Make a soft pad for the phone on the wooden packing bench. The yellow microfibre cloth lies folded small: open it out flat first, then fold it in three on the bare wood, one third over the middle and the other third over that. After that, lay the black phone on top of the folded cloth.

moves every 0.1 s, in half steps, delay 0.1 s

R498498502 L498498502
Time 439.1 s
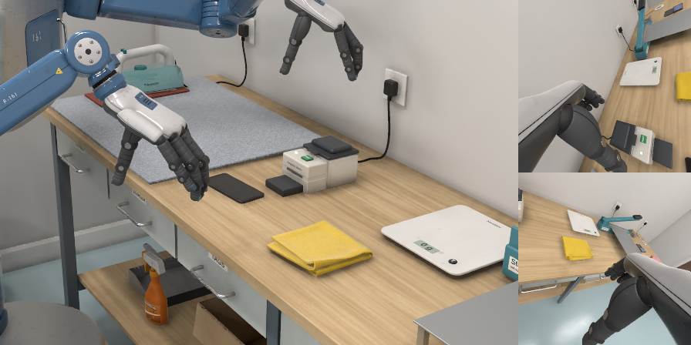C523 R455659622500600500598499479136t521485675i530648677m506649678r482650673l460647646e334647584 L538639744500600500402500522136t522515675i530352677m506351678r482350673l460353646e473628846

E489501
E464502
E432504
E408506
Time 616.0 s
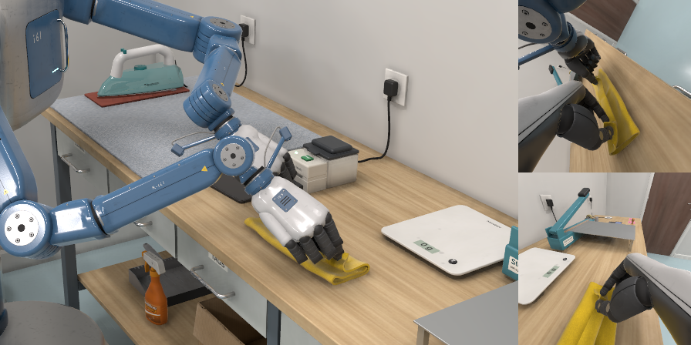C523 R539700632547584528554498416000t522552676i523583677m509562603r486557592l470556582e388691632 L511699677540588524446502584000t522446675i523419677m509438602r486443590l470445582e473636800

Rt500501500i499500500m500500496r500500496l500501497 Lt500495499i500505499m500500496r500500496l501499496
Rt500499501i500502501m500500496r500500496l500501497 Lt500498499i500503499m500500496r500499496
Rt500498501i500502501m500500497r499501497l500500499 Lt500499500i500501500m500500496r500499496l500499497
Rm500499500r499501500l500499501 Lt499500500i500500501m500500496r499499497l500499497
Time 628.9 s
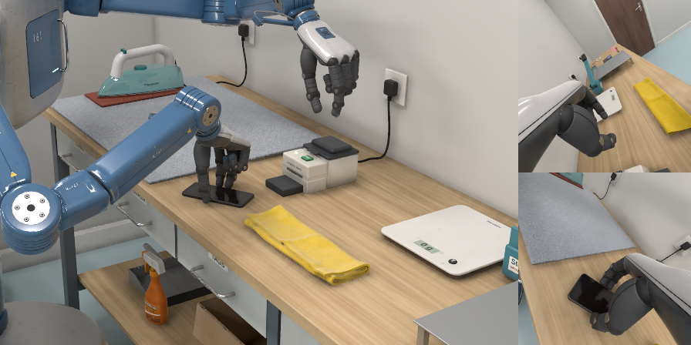C523 R477706720502600501539498592071t521520676i534613678m509612678r485559584l469558576e390679621 L541651713508599488438514578023t521464676i522404678m509438605r486443594l470444584e475621843

R475500469501462502500t501505500i499497499m500497499
R474498467499462503500
R474498467499462503500
R475500469499462503500
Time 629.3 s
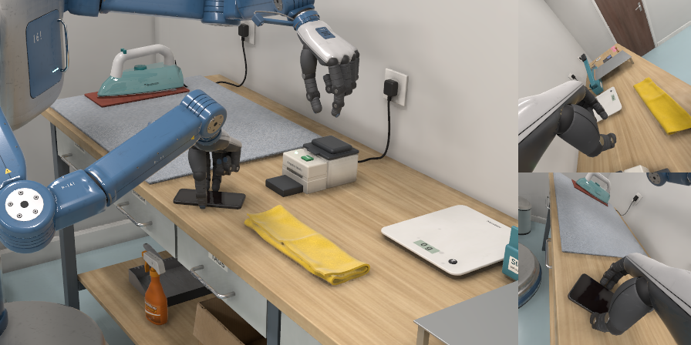C523 R472706714502600502513498599071t522520676i533612678m509612678r485559584l469558576e389676617 L541651713508599488438514578023t521464676i522404678m509438605r486443594l470444584e475621843

R475500469499462503500
R473500470499462503500
R472500468499462503500
R472500468499462503500
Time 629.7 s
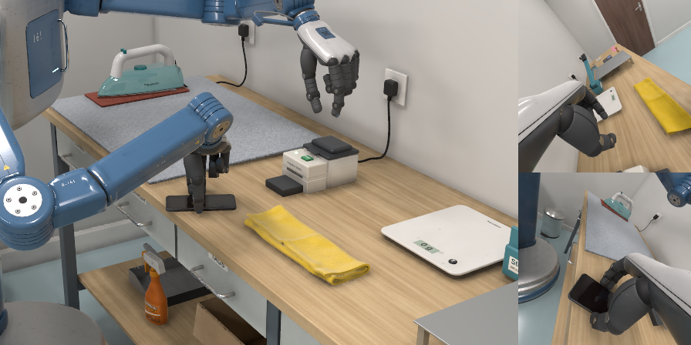C523 R467706707501600502486498599070t522520676i533612678m509612678r485559584l469558576e390673615 L541651713508599488438514578023t521464676i522404678m509438605r486443594l470444584e475621843

R475498469499462503500
R475498469499460503500
R476500470498462504500
R479500475497468502500
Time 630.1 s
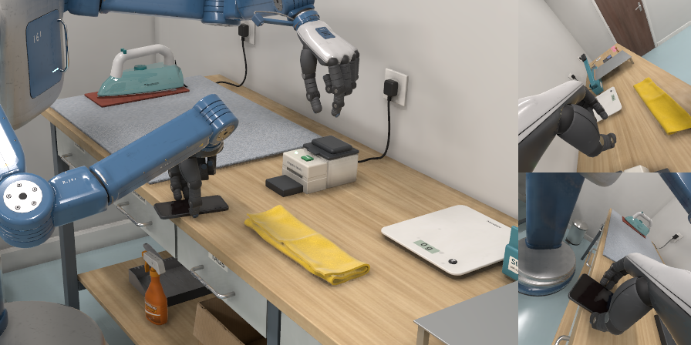C523 R462706701501600503460498592070t522521676i533612678m509612678r485559584l469558576e390671614 L541651713508599488438514578023t521464676i522404678m509438605r486443594l470444584e475621843

R483500482497478502500
R489500490498488501500
hold
hold
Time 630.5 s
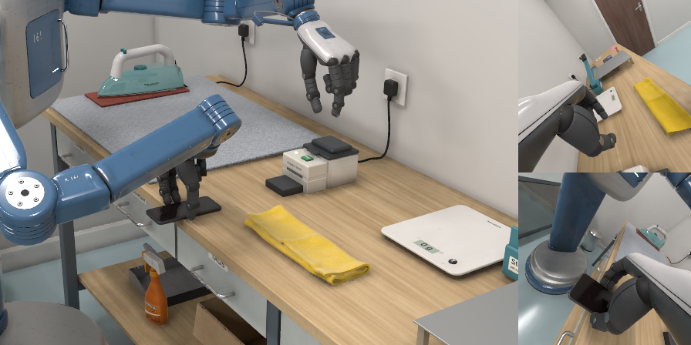C523 R458706697500600502445498584070t522521676i533612678m509612677r485559584l469558576e391669613 L541651713508599488438514578023t521464676i522404678m509438605r486443594l470444584e475621843

hold
Rt500502500i500499500m500499500
R498500501498500501500t500499500i500499500m500499500
Ri500501500m500501500
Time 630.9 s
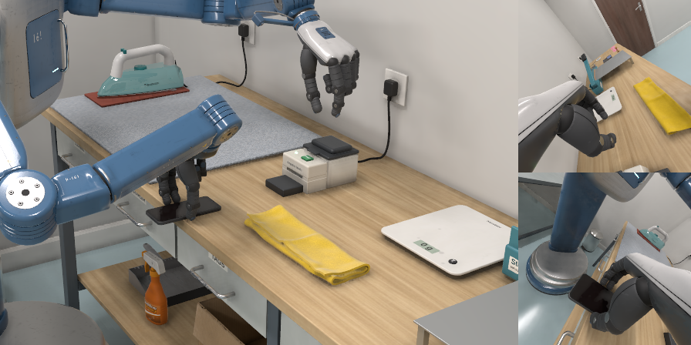C523 R458706697500600502445498584070t522520676i533612678m509612678r485559584l469558576e392669613 L541651713508599488438514578023t521464676i522404678m509438605r486443594l470444584e475621843

hold
Rt500499500i500502500m500502500
Rt500498500i500502500m500502500
Rt500494500i500506500m500506500r500500501
Rt500491500i500508500m500509500r500499503l500499502
Rt500489500i500507500m500508500l500500504
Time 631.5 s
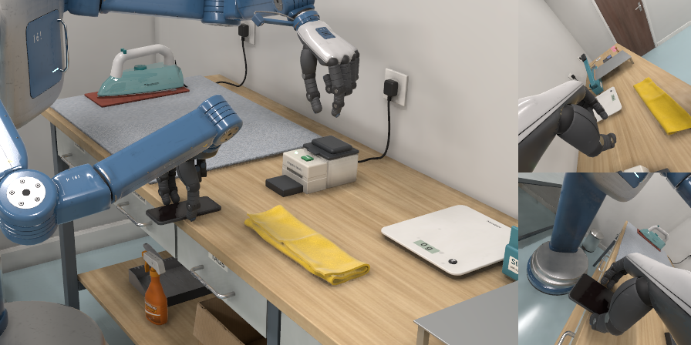C523 R458706697499600501445498584077t522518676i533616678m509616677r486559584l469558576e392669613 L541651713508599488438514578023t521464676i522404678m509438605r486443594l470444584e475621843

Rt500492500r500500503l500500504
Rt500498500i501501500r500500503l500500504
Rt500502500r500500503
Rr500500503l501500502
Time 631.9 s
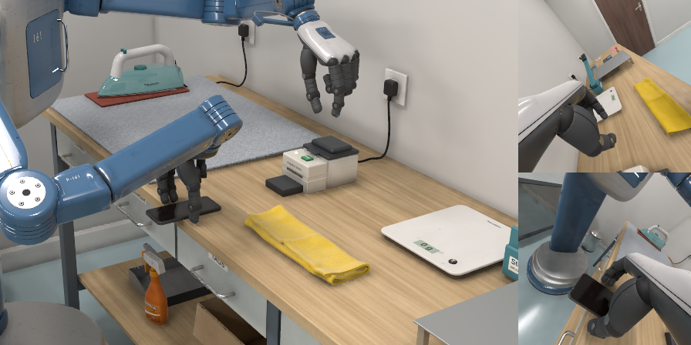C523 R458706697499600501445499584095t522507676i533623678m509623677r486559588l469557581e392669613 L541651713508599488438514578023t521464676i522404678m509438605r486443594l470444584e475621843

Rr500500503l501500502
Rl501499501
Rr500499502l501499501
Rl501499501
Rr500499501
hold
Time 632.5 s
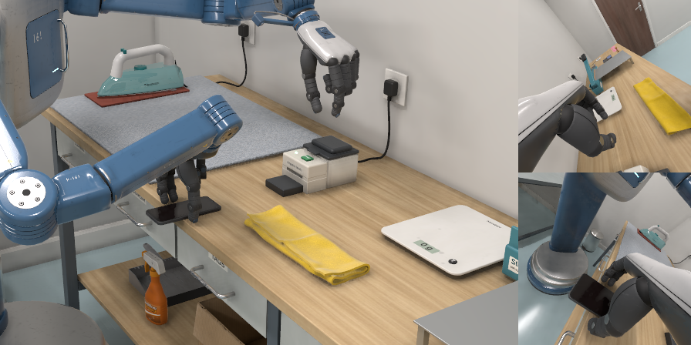C523 R458706697499600501445498584092t522509676i534623678m509623677r486557593l470556585e392669613 L541651713508599488438514578023t521464676i522404678m509438605r486443594l470444584e475621843

hold
R497500499
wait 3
R493496500
R488494495
R474494487
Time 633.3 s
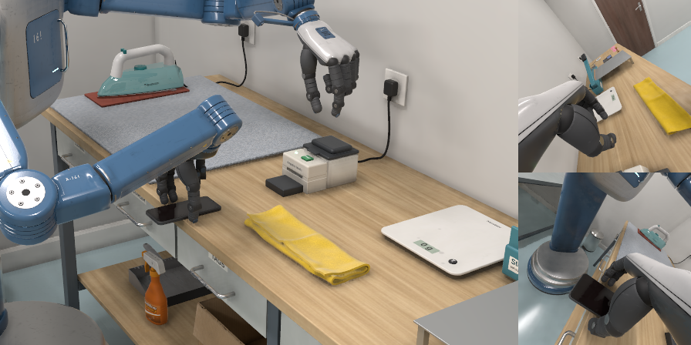C523 R458706696499600501445499583092t521510676i534623678m509623677r486557593l470556585e392669613 L541651713508599488438514578023t521464676i522404678m509438605r486443594l470444584e475621843

R462496478500502500500
R457500474
R463506477
R479510487
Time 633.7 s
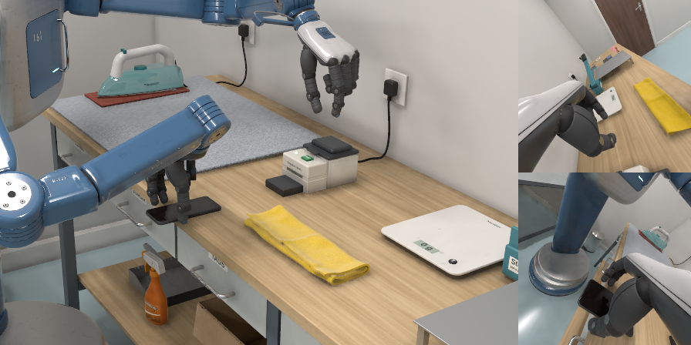C523 R452706693500600501446499584092t521510676i534623678m509623677r486557593l470556585e385669608 L541651713508599488438514578023t521464676i522404678m509438605r486443594l470444584e475621843

R491512496
hold
hold
hold
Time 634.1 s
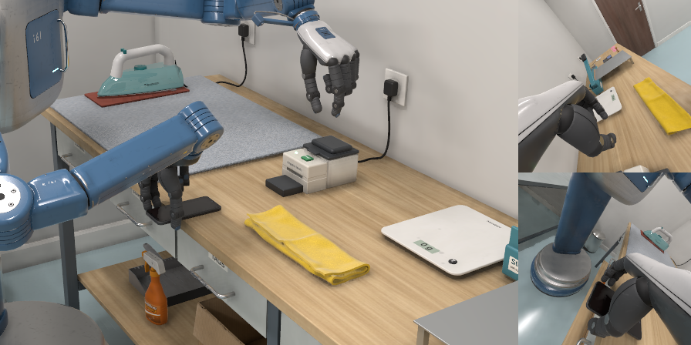C523 R449708691499600501446499584092t521510676i534623678m509623677r486557593l470556585e382669607 L541651713508599488438514578023t521464676i522404678m509438605r486443594l470444584e475621843

hold
hold
Rt500504500i500495500m500497500
Rt500506500i500494500m500495500
Ri500494500
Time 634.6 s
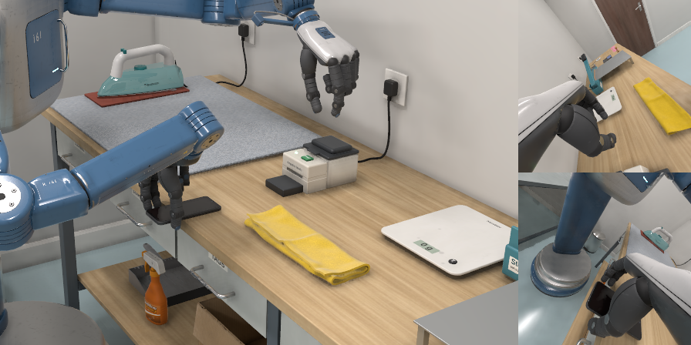C523 R449708691499600501446499584090t521510676i534621678m509623677r486557593l470556585e382669607 L541651713508599488438514578023t521464676i522404678m509438605r486443594l470444584e475621843

Rt500505500i500494500m500495500
Rt500504500i500495500m500495500
Rt500504500i500499500m500495500
Rt500499500i500501500m500495500
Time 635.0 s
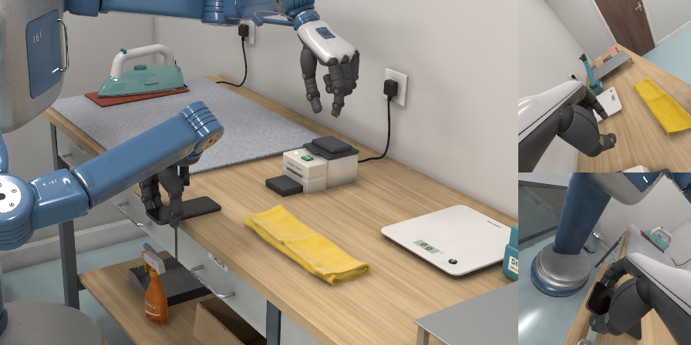C523 R449708691499600501446499584076t522517676i534614678m509616678r486557593l470556585e382669607 L541651713508599488438514578023t521464676i522404678m509438605r486443594l470444584e475621843

Rm500496500
Rt500505500i499497500m500499500
Rt501516499i499493500m500496499r500500497l500500497
Rt501525497i499489499m500492498r500500496l501500496
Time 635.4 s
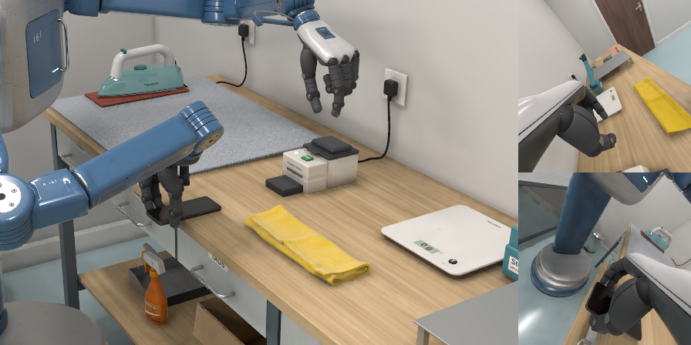C523 R449708691499600501446499584074t522518677i533613678m509613678r486557593l470556584e382669607 L541651713508599488438514578023t521464676i522404678m509438605r486443594l470444584e475621843

Rt501524497i499489499m500489498r500500496l501501496
Rt501525497i499486499m500487498r500500496l501501496
Rr500501496
Rr500501496l501501497
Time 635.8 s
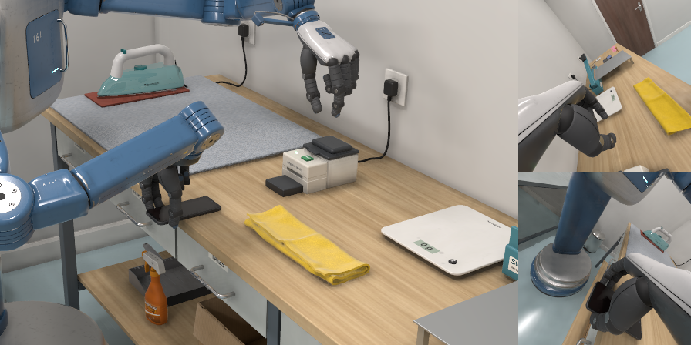C523 R449708691499600501446499584071t522520677i533612678m509612678r486557587l470557579e382669607 L541651713508599488438514578023t521464676i522404678m509438605r486443594l470444584e475621843

Rr500501496l500501497
hold
Ri499488498r500501496l500501497
R499488503
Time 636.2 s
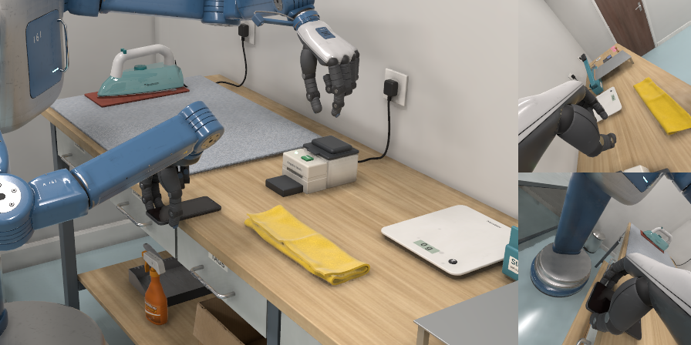C523 R449708691499600501446499584071t521519677i534612678m509612678r486558583l470558575e382669607 L541651713508599488438514578023t521464676i522404678m509438605r486443594l470444584e475621843

R499476503
R501462502r499502498l500501499
R504454500500502500500
R521452497499514498500
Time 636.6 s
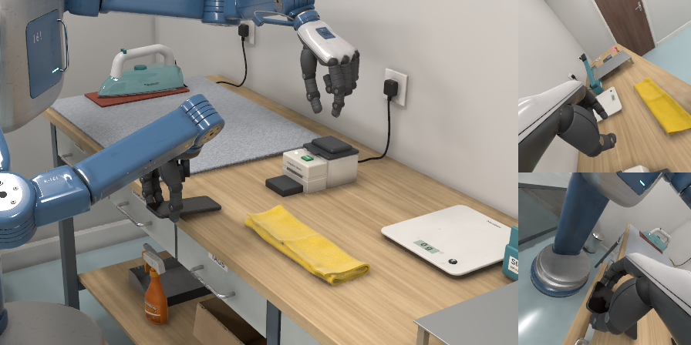C523 R449703691499600501446499584071t521519677i534612678m509612678r486560580l469559573e383668607 L541651713508599488438514578023t521464676i522404678m509438605r486443594l470444584e475621843

R539456496499528498500
R553462492499536498500
R556466493501538497500
R559466493500538496500
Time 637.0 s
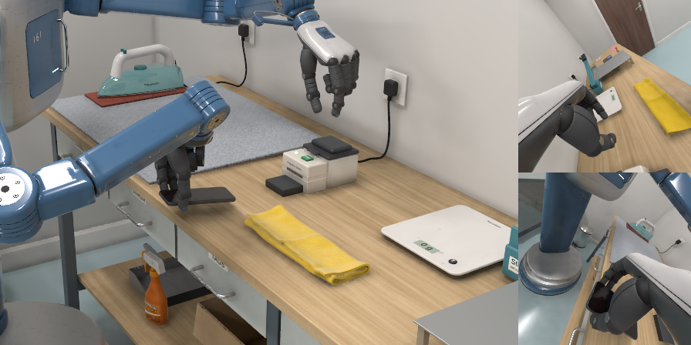C523 R458695689500600500463500593071t521519677i534612678m509612678r486560580l469560573e386665606 L541651713508599488438514578023t521464676i522404678m509438605r486443594l470444584e475621843

R559468493500538496500
R559470491500536496500
R558472489500538496500
R559474486500538496500
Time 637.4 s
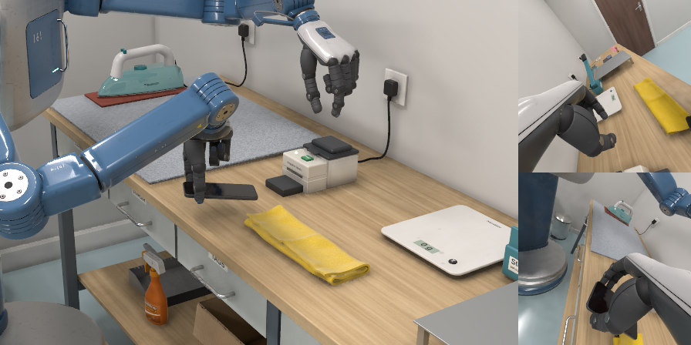C523 R470690687500600500488500599071t521519677i534612678m509612678r486560580l469560573e388663606 L541651713508599488438514578023t521464676i522404678m509438605r486443594l470444584e475621843

R556478485500538496500
R554484482499538494500
R553486483499538494500
R552490478499538494500
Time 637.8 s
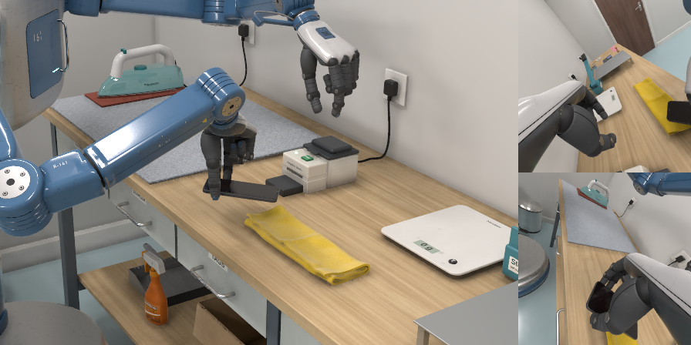C523 R482686684501600499515501599071t521519677i534612678m509612678r486560580l469560573e390661606 L541651713508599488438514578023t521464676i522404678m509438605r486443594l470444584e475621843

R552492478499538494500
R553494476499538494500
R551496477499536494500
R553496476499536494500e507494500
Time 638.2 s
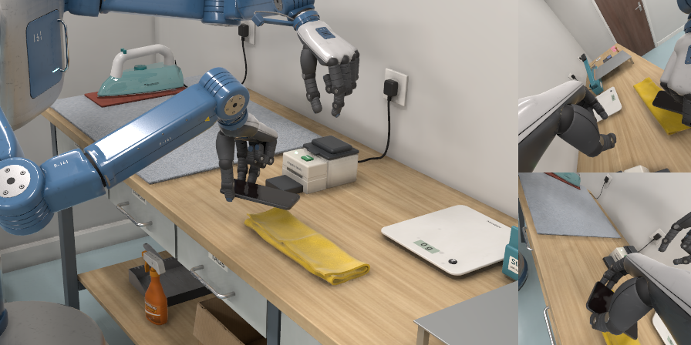C523 R493685679502600498541501591071t521519677i534612678m509612678r486560580l469560573e390660606 L541651713508599488438514578023t521464676i522404678m509438605r486443594l470444584e475621844

R553498476499538494500
R553496476497538495500
R551498477497538495500
R551496477499538494500
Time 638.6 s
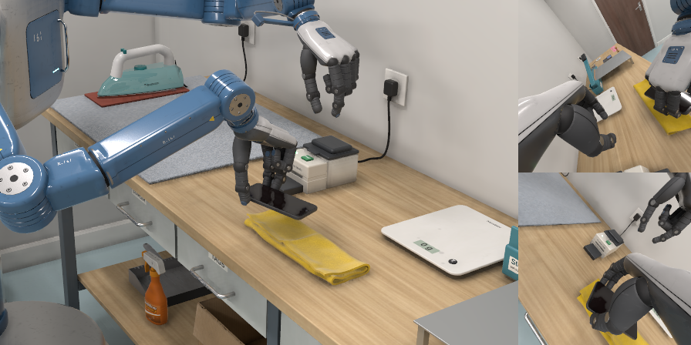C523 R504685673503600497563501578071t521519677i534612678m509612678r486560580l469560573e392659606 L541651713508599488438514578023t521464676i522404678m509438605r486443594l470444584e475621843

R551498477499538494500
R547502477497536495500
R542510480497532495500
R533526485497522495500
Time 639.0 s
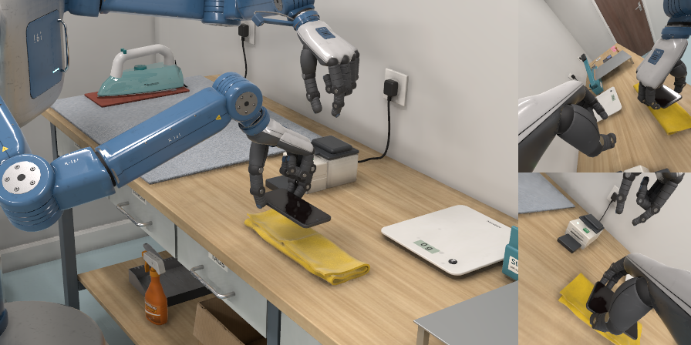C523 R515686668503600496581500559071t521519677i534612678m509612678r486560580l469560573e395659608 L541651713508599488438514578023t521464676i522404678m509438605r486443594l470444584e475621843

R526538489
R517540493
R509530495t503525496i499488499m499488496r500501499
R502516499
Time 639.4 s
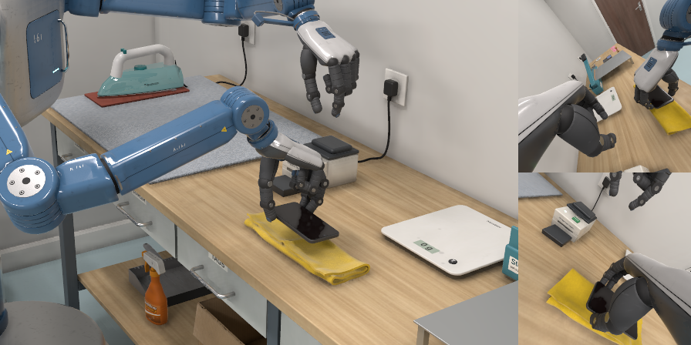C523 R520693666504600496585499553071t521519677i534612678m509612678r486560580l469560573e396662611 L541651713508599488438514578023t521464676i522404678m509438605r486443594l470444584e475621844

R498504501
hold
hold
R498502501501500502500
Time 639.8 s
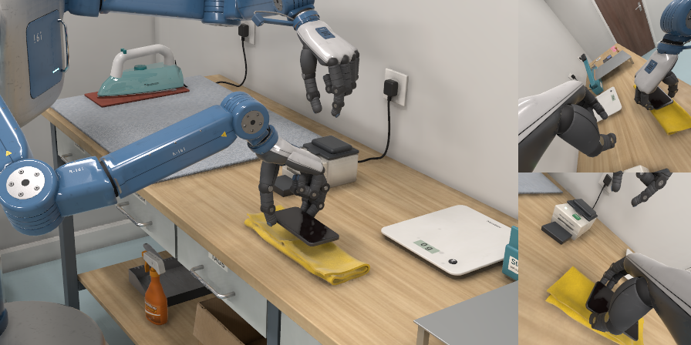C523 R520695665505600495585499553071t523520677i534612678m509612678r486561579l469559573e395663611 L541651713508599488438514578023t521464676i522404678m509438605r486443594l470444584e475621844

R498510501504500502500
R500516500506500503500t500525496
R500514500506500503500
R500506500
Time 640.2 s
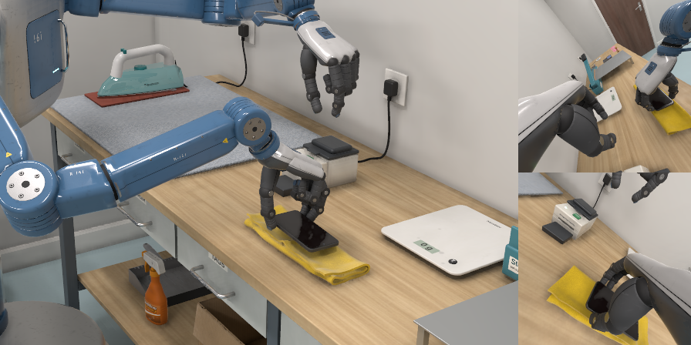C523 R520698665502600499585499553071t522520677i534612678m509612678r486561579l469559573e395664611 L541651713508599488438514578023t521464676i522404678m509438605r486443594l470444584e475621844

hold
hold
hold
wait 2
R497500502
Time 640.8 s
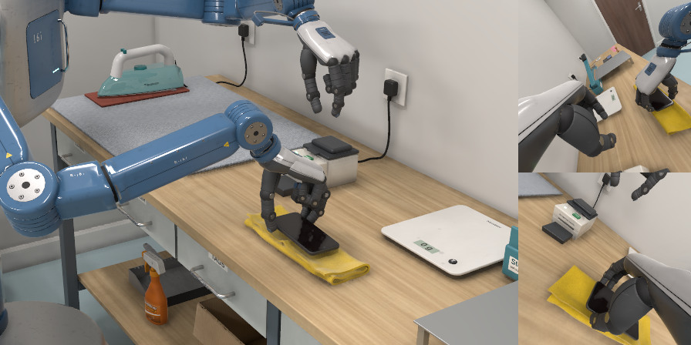C523 R520699665502600500585499553071t522520677i534612678m509612678r486561579l469559573e395664612 L541651713508599488438514578023t521464676i522404678m509438605r486443594l470444584e475621844

R497502502
R497504502
R498504501
R498506501
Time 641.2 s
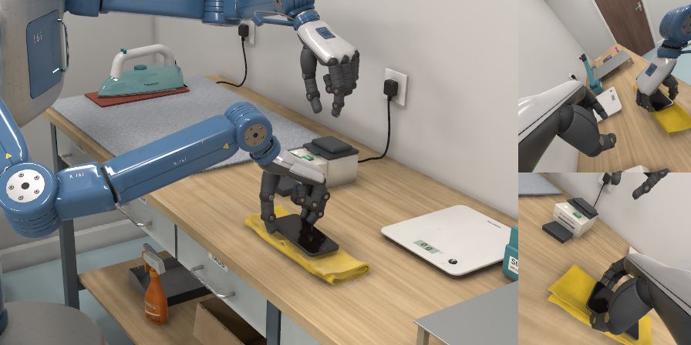C523 R520700665502600500585499553071t522520677i534612678m509612678r486561579l469559573e394665612 L541651713508599488438514578023t521464676i522404678m509438605r486443594l470444584e475621844

R499506503
R499506503
R498506504t501526496i499486498m500487497
R497506502
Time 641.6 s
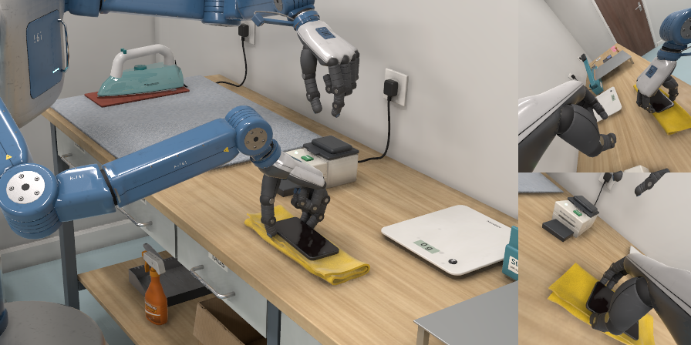C523 R521702665502600500585499553071t522520677i534612678m509612678r486561579l469559573e394665612 L541651713508599488438514578023t521464676i522404678m509438605r486443594l470444584e475621844

R497506502
R498506501
R498506501
hold
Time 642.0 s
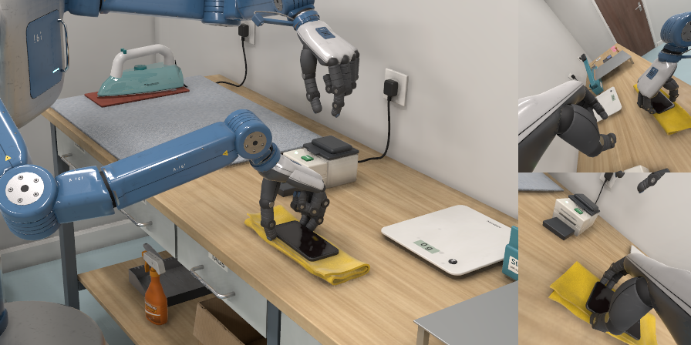C523 R520704665502600500585499553071t522520677i534612678m509612678r486561579l469559573e394666612 L541651713508599488438514578023t521464676i522404678m509438605r486443594l470444584e475621844

R498496501
hold
hold
hold
hold
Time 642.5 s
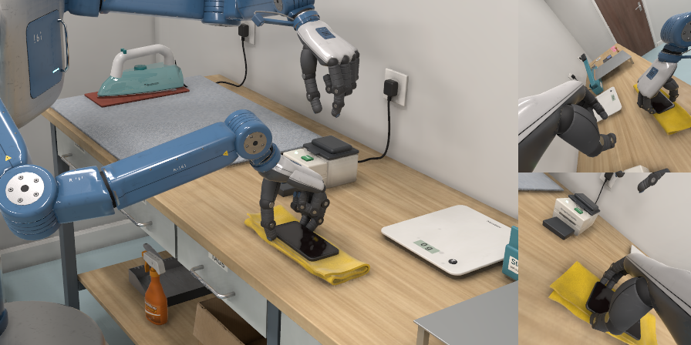C523 R520704665502600500585499553071t522520677i534612678m509612678r486561579l469559573e394666612 L541651713508599488438514578023t521464676i522404678m509438605r486443594l470444584e475621843

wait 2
Rt501521497i499490499m499491498r500499502l501499501
Rt500507499i500499500m499499499r500495505l501497504
Rt500496500i500506500m500506500r500498508l502496508
Rt500494500i500507500m500507500r500499506l501498509
Rt499493500i500507500m500507500r500500504
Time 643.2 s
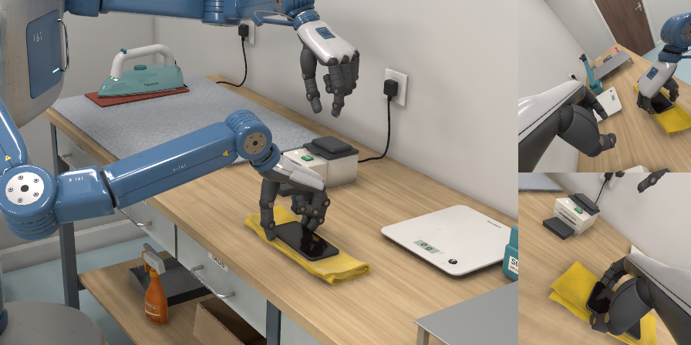C523 R520704665502600500585499553077t522518676i534616678m509616678r486558586l470556579e394666612 L541651713508599488438514578023t521464676i522404678m509438605r486443594l470444584e475621843

Rr500500503l500500504
Rt500499500i500503500m500504500r500500503
Ri500501500m500502501r500500503
Ri500499500r500500503
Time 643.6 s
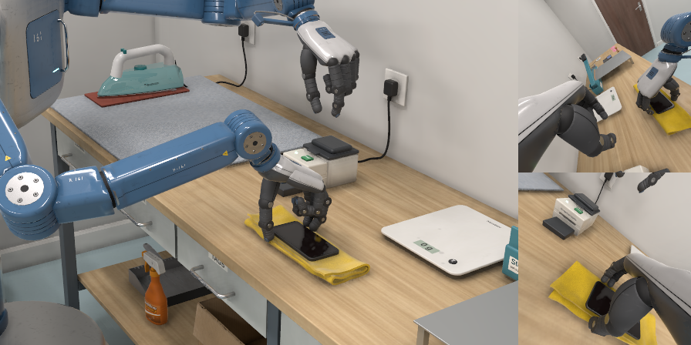C523 R520704665502600500585499553087t521513676i534622678m509621678r486557591l470555584e394666612 L541651713508599488438514578023t521464676i522404678m509438605r486443594l470444584e475621843

Ri500498500
hold
Rm501500500r500500501
Rm501500500
R498494504t500497500i500503500m500503500
R498486504t500495500i500505500m499506500
R498472501m499507500
